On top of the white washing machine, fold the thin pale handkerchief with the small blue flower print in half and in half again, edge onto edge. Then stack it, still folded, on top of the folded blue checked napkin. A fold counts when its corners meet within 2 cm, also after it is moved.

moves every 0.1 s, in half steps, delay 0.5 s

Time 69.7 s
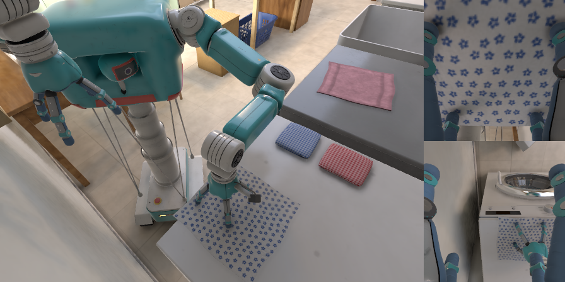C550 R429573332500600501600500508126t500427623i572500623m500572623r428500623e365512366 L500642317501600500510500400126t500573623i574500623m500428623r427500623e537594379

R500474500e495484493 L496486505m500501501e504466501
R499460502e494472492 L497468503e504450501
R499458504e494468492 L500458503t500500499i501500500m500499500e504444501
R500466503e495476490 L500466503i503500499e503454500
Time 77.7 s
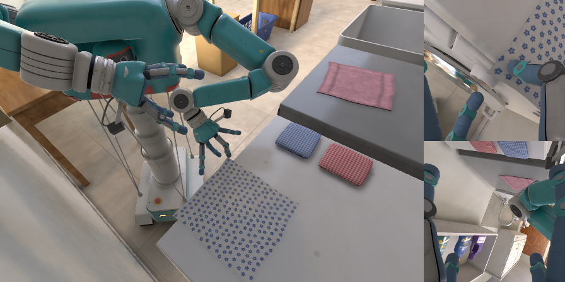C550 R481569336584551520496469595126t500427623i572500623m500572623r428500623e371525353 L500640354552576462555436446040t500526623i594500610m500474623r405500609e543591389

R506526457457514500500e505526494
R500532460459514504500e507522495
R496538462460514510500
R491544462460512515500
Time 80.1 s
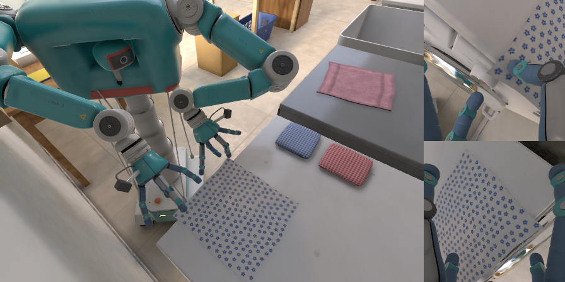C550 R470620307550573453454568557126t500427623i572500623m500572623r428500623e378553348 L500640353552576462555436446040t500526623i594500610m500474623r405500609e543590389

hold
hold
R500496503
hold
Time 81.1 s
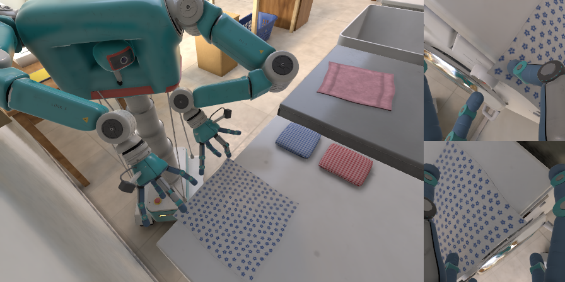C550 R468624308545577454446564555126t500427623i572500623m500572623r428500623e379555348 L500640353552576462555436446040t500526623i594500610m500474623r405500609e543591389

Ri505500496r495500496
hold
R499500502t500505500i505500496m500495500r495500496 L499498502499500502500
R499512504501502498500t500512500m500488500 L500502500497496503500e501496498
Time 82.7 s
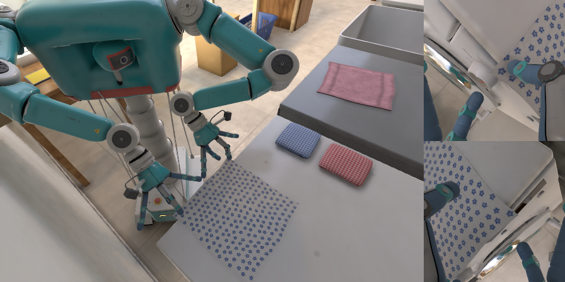C550 R467637311547575453454566559082t500449623i595500610m500545623r405500610e378562348 L500643353552576462562435456040t500526623i594500610m500474623r405500609e542589387

R496520505t500512500 L500504500495494503500
R499510504500502497500t500504499i501500499m500492498r499500499
Rt500511496i499500501m500480492r501500501
Rt500504499i501500499m500495498r499500499
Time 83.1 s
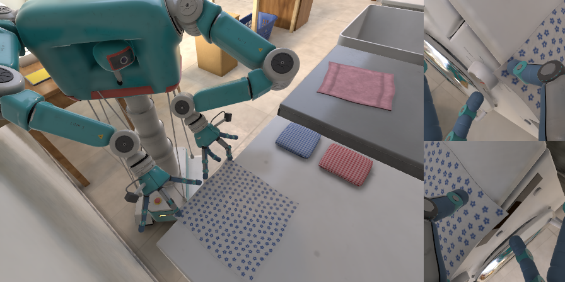C550 R466641311548574452457567560062t500458623i595500610m500533624r405500610e377567348 L500645353552577462566436460040t500526623i594500610m500474623r405500609e542587386

Rt500511497i499500500m500489496r501500500
Rt500498502i502500498m500510504r498500498
R500498500t500496502i503500497r497500497
Ri502500498r498500498
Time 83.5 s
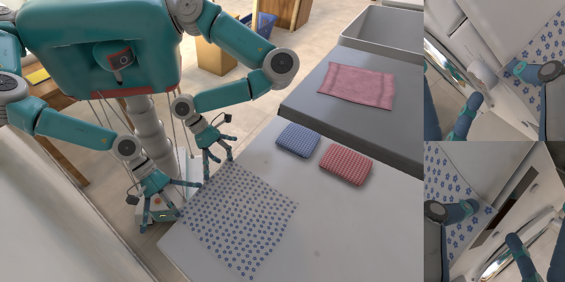C550 R466646312549572451460569561042t500471623i595500610m500526623r405500610e376571348 L500646353552577462568436465040t500526623i594500610m500474623r405500609e542587386

Ri502500498m500505501r498500498
hold
Ri502500498r498500498
R500494503
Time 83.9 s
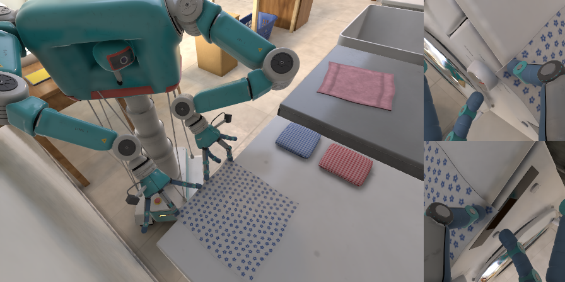C550 R466646312549572451461569561028t500477622i593500611m500519621r407500611e376572348 L500646353552577462568436465040t500526623i594500610m500474623r405500609e542587386

Ri502500498r498500498
Ri502500498r498500498
hold
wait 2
Ri504500497r496500497e496510499
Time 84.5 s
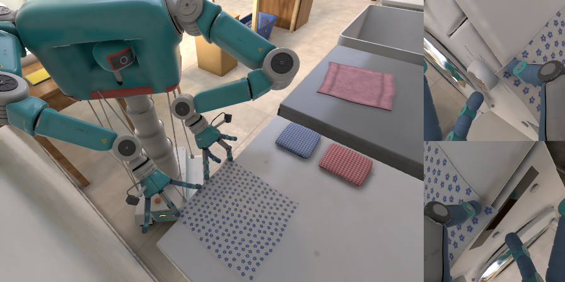C550 R466646312549572451461569561039t500473623i592500613m500526623r408500613e376572348 L500646353552577462568436465040t500526623i594500610m500474623r405500609e542587386

Re490522499
R500498500e489526501 L501496498
R507498492501504498500i503500497r497500497e500522506 L508498491
R518500486504508495500i503500497r497500497 L517500483
R525500484507510492500i503500497r497500497 L524500479
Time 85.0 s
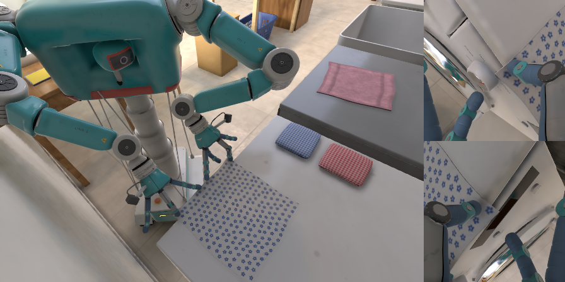C550 R466646312549572451461569561039t500473623i590500614m500526623r410500614e376571348 L500646353552577462568436465040t500526623i594500610m500474623r405500609e542587386

R525498484507510492500 L521498479
R516498490 L512498486
L507498495
L503498500
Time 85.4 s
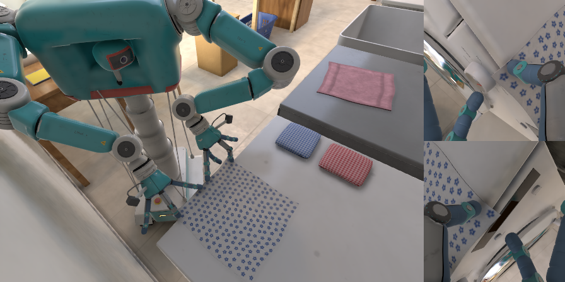C550 R467646311549572450463568563039t500473623i593500611m500526623r407500611e375576348 L502646351552577462568436464040t500526623i594500610m500474623r405500609e542586386

hold
Rt500503500i503500497m500497500r497500497 Lt500497500m500503500
R500496500t500505500m500495500 Lt500495500m500505500
R500494500t500505500 L499496502t500495500
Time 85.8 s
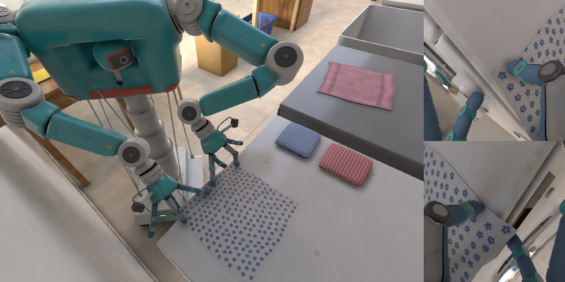C550 R471646308549572451469567567039t500473623i593500611m500526623r407500611e380578352 L505646347552577462568436464040t500526623i594500610m500474623r405500609e544583387

R500494503t500505500m500495500 Lt500496500i502500498m500505500
R499492504t500505500m500495500 L497496503t500500499m500505500e500494494
R497492503t500505500m500495500 L496494505t500500499m500505500
R496492502t500505500m500495500 L496492505m500505500
R496490505t500505500m500495500 L496490505m500505500
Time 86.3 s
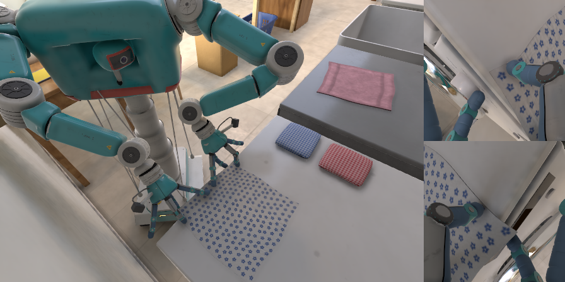C550 R471646308549572451469567567033t500477623i593500612m500523623r407500612e380579352 L506646347552576462568436465035t500525624i594500610m500477623r405500609e545583388

R496490507t500505500m500495500 L496492505m500505500
R496492505t500505500m500495500 L496492505m500505500
R496494505t500505500m500495500 L496492505m500505500
R497494503t500505500m500494500 L497494503m500506500
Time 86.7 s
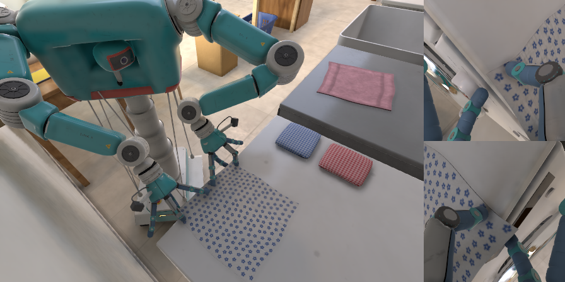C550 R471645308549572451469567567022t500483623i593500612m500518623r407500612e380578351 L505645348552576462568436464029t500524623i594500610m500482623r405500609e544582387

R497494503t500505500m500494500 L497494503m500506500
R499494504t500505500m500494500 L497494503m500506499
R500494503t500505500m500493500 L499494502
R499494502t500506499m500492501 L500494503t500493498i501500499m500509495r500500499
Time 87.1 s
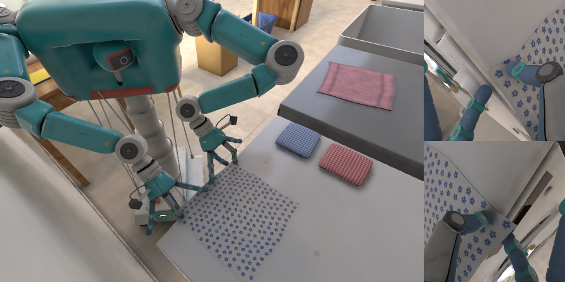C550 R470644309549572451468567567011t500488623i593500612m500513623r407500612e378577350 L504644348552577462568436464024t500524623i594500610m500487623r405500609e544582386

R499494502t500507499m500491500 L500494503t500498500i502500498m500502500r499500499
Rt500512493i503500498m500481490r497500498 Lt500496501m500501501
Rt500522485i500500499m500464476r500500499 L500496500t500497501
Rt500525481i497500502m500460470r503500502 Lt500496501m500502503
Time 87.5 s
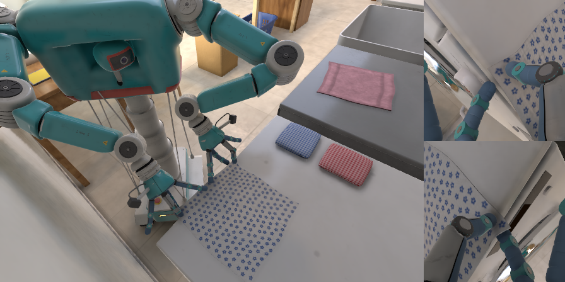C550 R469643309549572451469567567000t500494624i593500612m500507624r407500612e378576350 L504643349552577462568436464017t500524623i594500610m500494623r405500609e544582386

Rt500524482i495500504m500461471r505500504 Lt500495500m500505502
Ri495500504m500461470r505500504 Lt500494500
Rt500525481i494500504m500460468r506500504 Lt500494499m500501499
Rt500526480i494500504m500459467r506500504 Lt500501500i503500497m500484496r498500498
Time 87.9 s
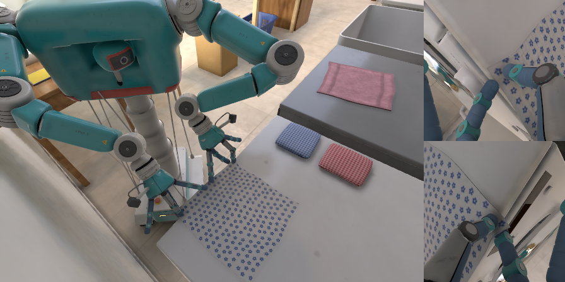C550 R469643309549572450468567567000t500496625i594500611m500504627r406500611e377576349 L504643349552577462568436464010t500520623i594500611m500497623r406500610e544582386

Rt500527479i494500504m500458465r506500504 Lt500512500m500470493
Rt500527478i494500503m500457463r506500503 Lt500513500m500470494
Rt500523483i495500503m500462472r505500503 Lm500484500
Rt500517488i495500503m500472482r505500503 Lm500496503
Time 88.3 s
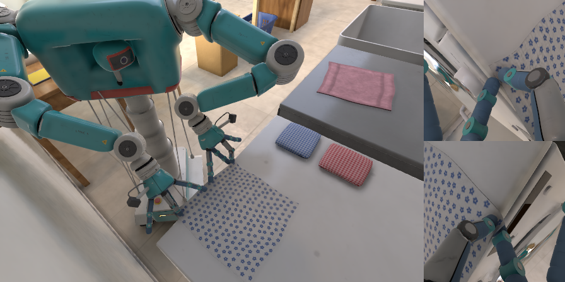C550 R469642309549572450469567567000t500497624i589500615m500504627r411500615e377576349 L504642349552577462568436464001t500514623i594500611m500499626r405500610e544582386

Rt500516490i495500502m500475485r505500502
Ri497500501r503500501
Lm500502501
Ri499500500r501500500
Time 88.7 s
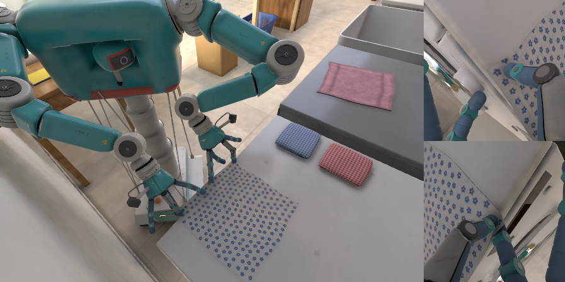C550 R469643309549572450469567567000t500497624i581500619m500504627r419500619e377576349 L504643349552577462568436464035t500523623i594500611m500475619r405500610e544582386

Lm500501500
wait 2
L501490496497494503500
L505486491495492503500
L509496489496494502500
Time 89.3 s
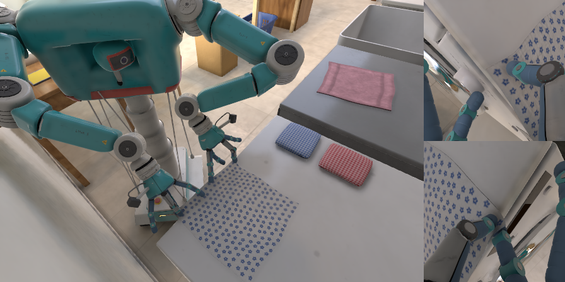C550 R469643309549572451468567567000t500496624i575500622m500504627r425500622e377576349 L504643349552577462568436464037t500525623i594500611m500475623r405500610e544582386

L509508492
L505516497
L501518498
L499516502
L497512503
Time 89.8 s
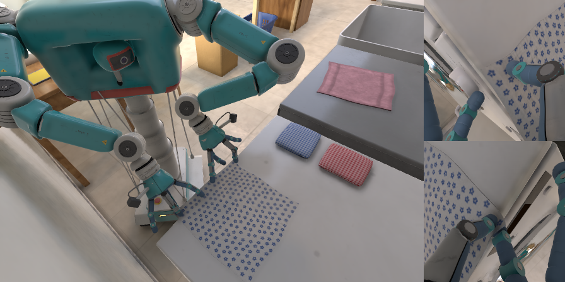C550 R469643309549572451468567567000t500496624i575500622m500504627r425500622e377576349 L504641348552577462570436468037t500525623i594500611m500475623r405500610e544581386

L495506506
L491502511t500499500
L489502512
Rm500474485 L488502514t500496499
